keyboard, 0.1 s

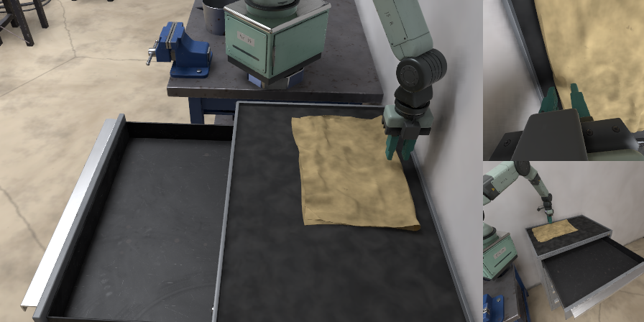R 366 694 768, 3 100 0, -100 3 5, 27. Camera 850, 0 68 73, 100 0 0

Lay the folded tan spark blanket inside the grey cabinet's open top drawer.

> d2 f7
